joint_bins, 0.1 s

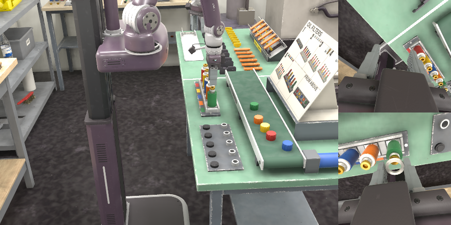R joints -34 25 50 90 0 16 34, 334 -6 1010, -2 -1 -100, -2 -100 1, 35. L joints 40 24 20 113 0 23 0, 321 410 1111, 1 1 -100, 64 -77 0, 57. Torso joints 911. Base. Camera 111 -1519 1683, 2 88 -47, 100 -4 -4

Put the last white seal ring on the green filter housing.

128 134 129 124 128 125 128 4 128 128 128 128 128 128 128 154 128 128 128 128
